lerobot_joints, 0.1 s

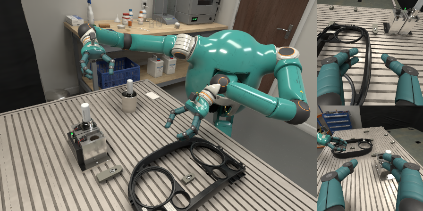R joints -26 74 64 97 -45 63 -143, 409 -525 244, 76 53 -38, 58 -81 2, 58, tips 0 -38 146, 12 37 147, -12 37 147. L joints 92 17 -60 99 -148 70 -37, 510 -225 114, 57 -58 -58, -71 -71 1, 52, tips 0 34 145, 12 -34 146, -12 -34 146. Torso joints 430. Camera 1058 -239 563, -84 -8 -54, -15 99 8
{"right_j1.pos": -25.7, "right_j2.pos": 74.2, "right_j3.pos": 63.7, "right_j4.pos": 96.5, "right_j5.pos": -44.9, "right_j6.pos": 63.0, "right_j7.pos": -142.8, "right_grip.pos": 46, "right_thumb_x.pos": 0.0, "right_thumb_y.pos": -37.9, "right_thumb_z.pos": 145.7, "right_index_x.pos": 11.5, "right_index_y.pos": 36.6, "right_index_z.pos": 146.8, "right_middle_x.pos": -11.5, "right_middle_y.pos": 36.9, "right_middle_z.pos": 146.9, "left_j1.pos": 92.0, "left_j2.pos": 16.6, "left_j3.pos": -59.7, "left_j4.pos": 98.6, "left_j5.pos": -148.2, "left_j6.pos": 69.5, "left_j7.pos": -37.4, "left_grip.pos": 41, "left_thumb_x.pos": 0.0, "left_thumb_y.pos": 34.4, "left_thumb_z.pos": 145.2, "left_index_x.pos": 11.5, "left_index_y.pos": -34.5, "left_index_z.pos": 146.4, "left_middle_x.pos": -11.5, "left_middle_y.pos": -34.5, "left_middle_z.pos": 146.4, "t1.pos": 430.4}

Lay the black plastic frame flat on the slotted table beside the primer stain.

{"right_j1.pos": -25.7, "right_j2.pos": 74.2, "right_j3.pos": 63.7, "right_j4.pos": 96.5, "right_j5.pos": -44.9, "right_j6.pos": 63.1, "right_j7.pos": -142.8, "right_grip.pos": 46, "right_thumb_x.pos": 0.0, "right_thumb_y.pos": -38.3, "right_thumb_z.pos": 145.8, "right_index_x.pos": 11.5, "right_index_y.pos": 37.0, "right_index_z.pos": 146.8, "right_middle_x.pos": -11.5, "right_middle_y.pos": 37.3, "right_middle_z.pos": 146.9, "left_j1.pos": 92.0, "left_j2.pos": 15.4, "left_j3.pos": -60.3, "left_j4.pos": 96.5, "left_j5.pos": -149.3, "left_j6.pos": 68.4, "left_j7.pos": -37.3, "left_grip.pos": 35, "left_thumb_x.pos": 0.0, "left_thumb_y.pos": 27.4, "left_thumb_z.pos": 144.2, "left_index_x.pos": 11.5, "left_index_y.pos": -29.5, "left_index_z.pos": 145.4, "left_middle_x.pos": -11.5, "left_middle_y.pos": -29.5, "left_middle_z.pos": 145.4, "t1.pos": 430.4}
